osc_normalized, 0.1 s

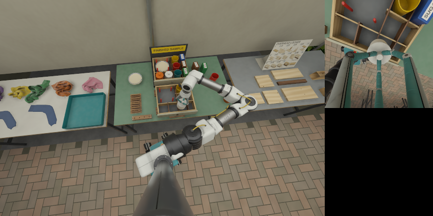R 325 -371 193, -1 -2 -100, -44 -90 2, 17, tips 0 -12 198, 13 8 199, -14 9 199. Base. Camera 42 -37 1083, 32 -15 -93, -44 -90 -1

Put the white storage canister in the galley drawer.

[0.034, 0.101, -0.030, 0.000, 0.000, 0.000, 0.66, 0.000, 0.000, 0.000, 0.000, 0.000, 0.000, 0.000, 0.000, 0.000, 0.000, 0.000, 0.000]
